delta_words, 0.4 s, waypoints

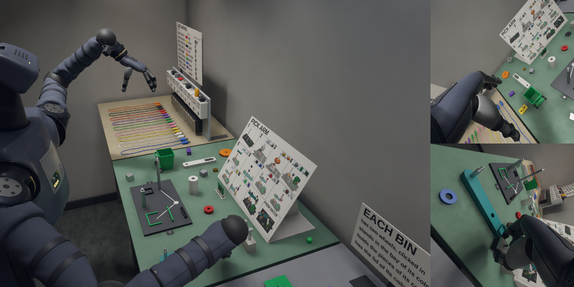R 34 733 714, 29 93 22, -59 0 81, 11, tips 15 29 124, 15 67 125, 6 44 68, -10 40 60, -21 40 54. L -305 425 1275, 0 100 0, -100 0 -9, 96, tips 15 12 123, 21 -106 124, 4 -106 125, -13 -107 122, -28 -104 102. Base. Camera 788, 1 47 88, 100 -1 0

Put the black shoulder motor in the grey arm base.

R left 72 up 41 away 42 cw 2 close 11t501516495i502484495m500500496r500501497l500501497 L left 1 B500500500
